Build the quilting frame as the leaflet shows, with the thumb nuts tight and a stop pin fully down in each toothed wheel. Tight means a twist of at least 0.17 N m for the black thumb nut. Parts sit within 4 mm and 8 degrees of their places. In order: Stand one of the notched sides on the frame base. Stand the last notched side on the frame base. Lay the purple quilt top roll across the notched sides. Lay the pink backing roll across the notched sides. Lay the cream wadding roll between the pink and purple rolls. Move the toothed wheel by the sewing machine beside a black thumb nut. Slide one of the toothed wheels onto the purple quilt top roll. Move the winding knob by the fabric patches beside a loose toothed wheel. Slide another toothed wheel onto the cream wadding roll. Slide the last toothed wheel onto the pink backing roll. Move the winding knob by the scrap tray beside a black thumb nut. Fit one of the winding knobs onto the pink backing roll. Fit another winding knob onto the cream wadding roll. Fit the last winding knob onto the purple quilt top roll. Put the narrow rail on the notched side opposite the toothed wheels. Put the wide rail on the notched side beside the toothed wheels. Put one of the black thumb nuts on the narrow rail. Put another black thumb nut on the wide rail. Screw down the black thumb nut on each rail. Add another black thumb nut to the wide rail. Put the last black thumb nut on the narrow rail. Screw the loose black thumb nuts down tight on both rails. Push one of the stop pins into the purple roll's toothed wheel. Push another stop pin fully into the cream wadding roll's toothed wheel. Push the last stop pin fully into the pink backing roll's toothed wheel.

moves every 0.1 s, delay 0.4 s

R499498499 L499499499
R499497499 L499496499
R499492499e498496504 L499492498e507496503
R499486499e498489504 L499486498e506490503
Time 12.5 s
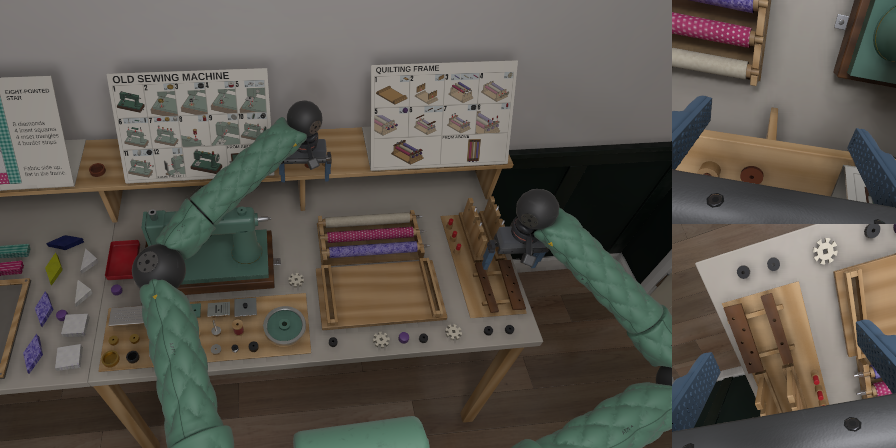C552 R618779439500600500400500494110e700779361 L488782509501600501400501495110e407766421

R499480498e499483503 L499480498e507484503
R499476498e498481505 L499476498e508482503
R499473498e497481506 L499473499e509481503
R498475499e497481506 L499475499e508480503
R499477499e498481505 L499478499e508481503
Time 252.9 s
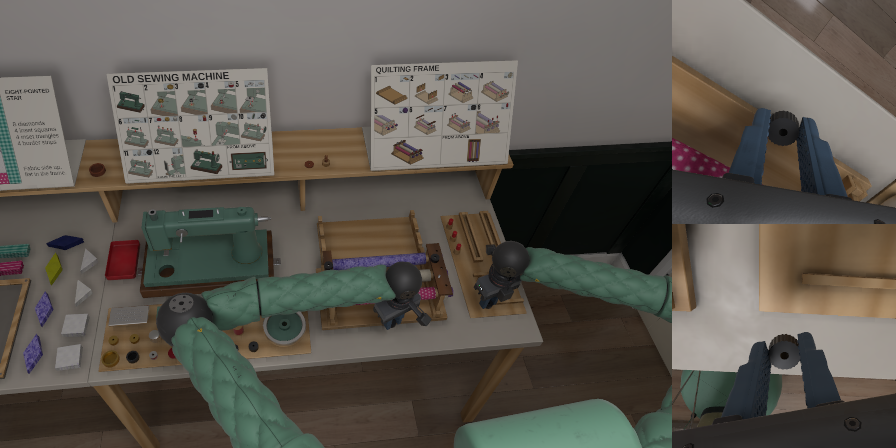C552 R616828439500600500592500538023e730760388 L549827422500600502412501453023e426763387

R463489512501486500500 L458482528500487500500e485489486
R471495509501489500500 L457490526501486501500
R480499505500492500500 L459498523501486501500
R491499502 L469504516500489501500
L481506509500492500500
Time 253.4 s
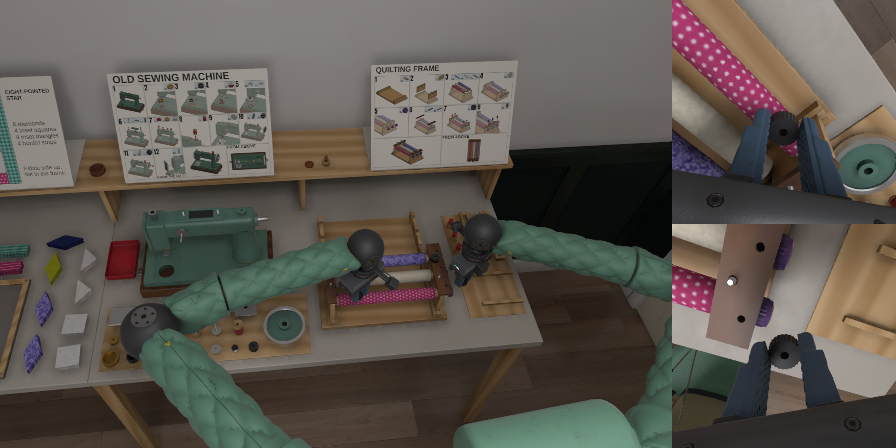C552 R594811447500600499577500564023e713755404 L524812436500600502426501433023e413755376

R501499499 L492504503
hold
R501499499
L501499500500499500500
hold
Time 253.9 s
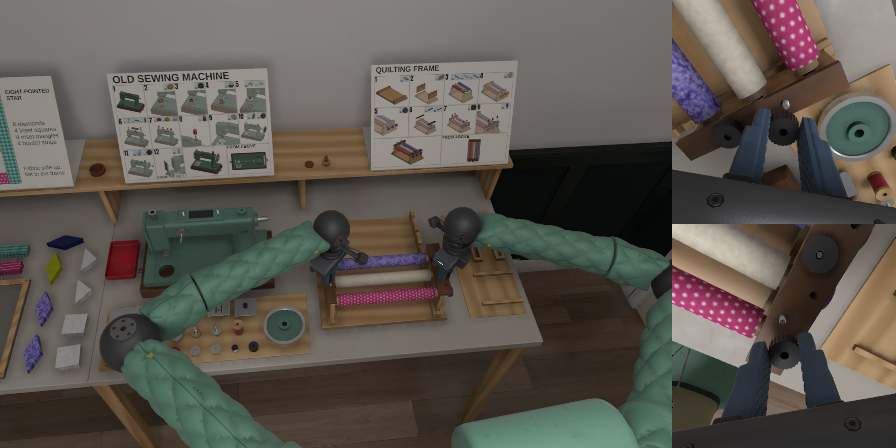C552 R585810450500600500569500573023e705755410 L506812447499600502442501418023e407754369

hold
hold
hold
R502499499 L502498499
hold
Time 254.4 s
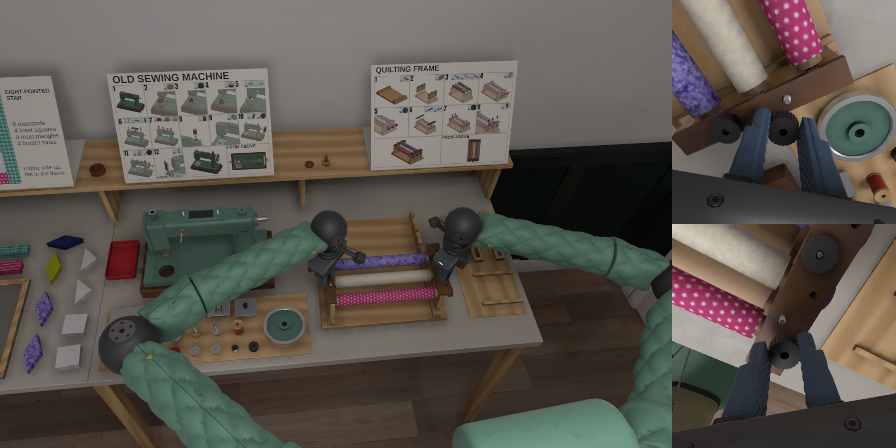C552 R585810450500600500569500573023e704755410 L505813447499600502444501417023e406754368

L502498499
hold
hold
hold
R498500502 L504499496500500501500
R495502505501500500500 L508500493
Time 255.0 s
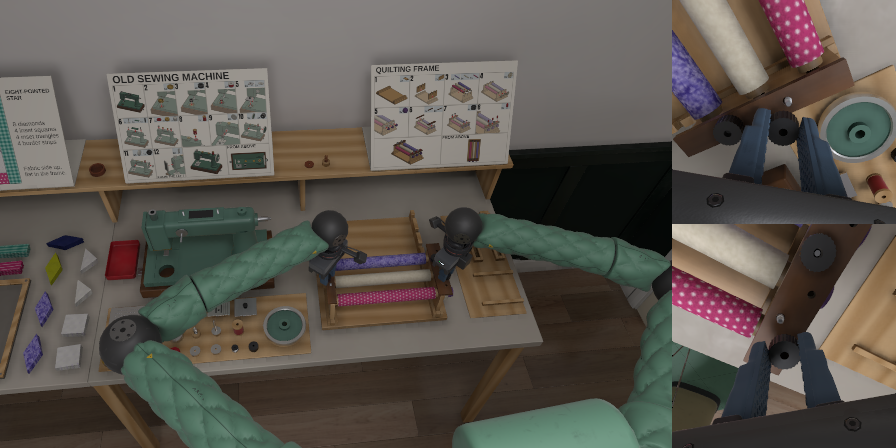C552 R585811450500600500569500573023e705755410 L506812447499600502444501417023e407754369

R494504506 L508502493
R494504506 L505504494
R496504504 L503503496
R499504502 L502501499
R501503501
R501501500 L500499500
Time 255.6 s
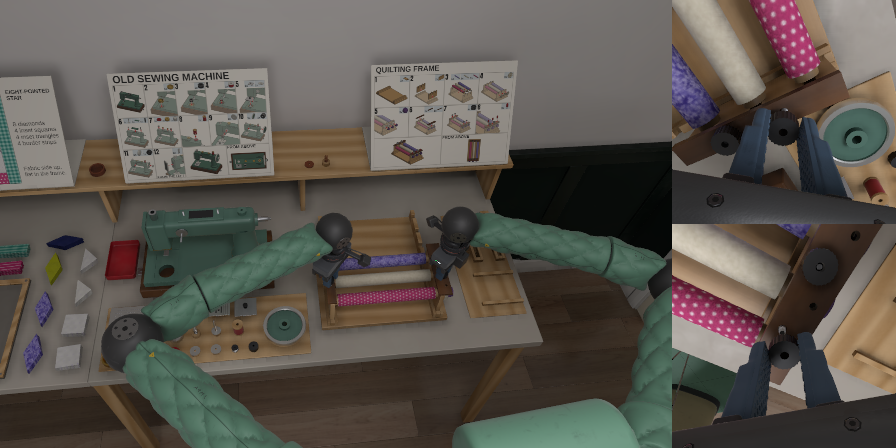C552 R583812452500600500569500572023e703756411 L508813445499600502444501417023e407755370

R501501500
R500502500 L500500499
R499502500 L500500498
R499502499 L501500498
R500503498 L501501499
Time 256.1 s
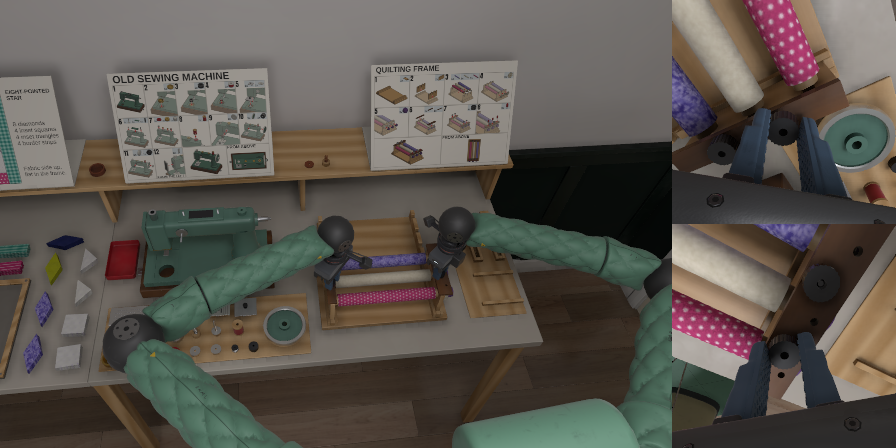C552 R582814454500600500569500572023e701757412 L509815445499600502444501417023e408755370

R501504498
R501505499 L500501499
hold
R500506499
hold
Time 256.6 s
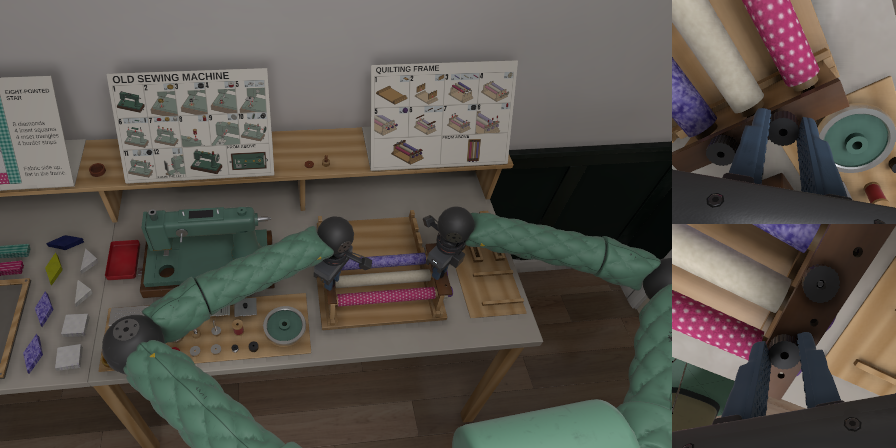C552 R582814454500600501569499572023e701757412 L509815445499600502444501417023e408756370

R501505499
hold
R501503498
R502498498
R504493497
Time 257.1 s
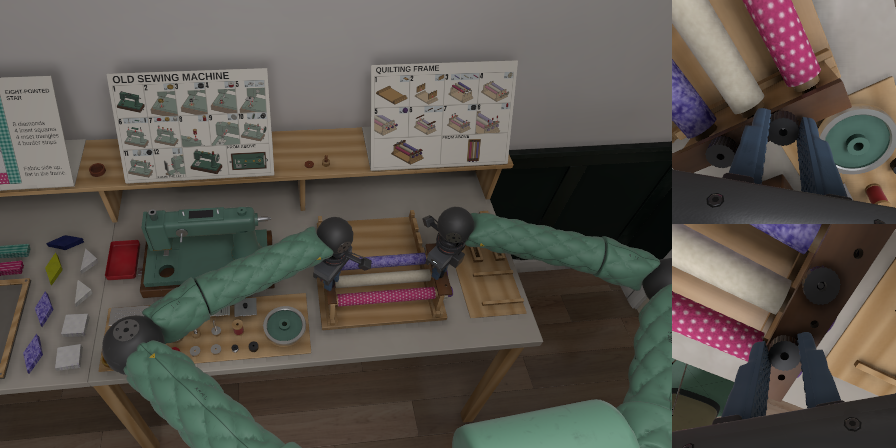C552 R582814454500600501569500572023e701758412 L508816445499600502444501417023e407756370

R507489494
R508489491e506495497
R506493493
hold
hold
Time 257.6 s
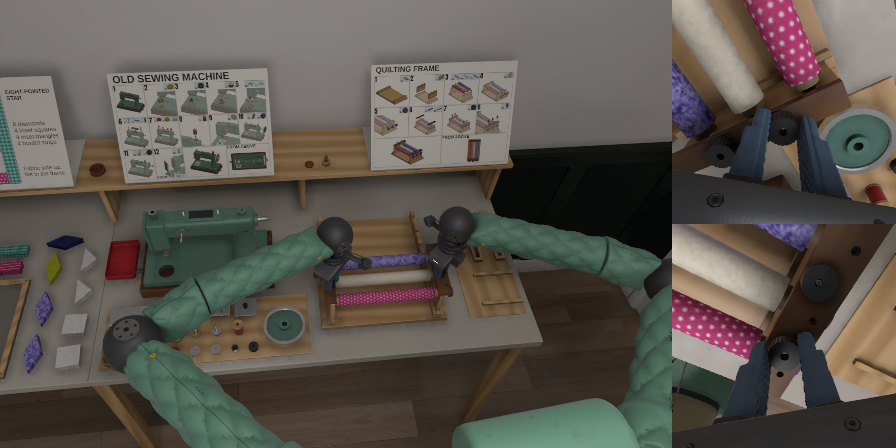C552 R583813454500600501569500573023e702757412 L508816445499600502444501417023e407756370

hold
hold
R495500501
R491503504500500501500
R492505504
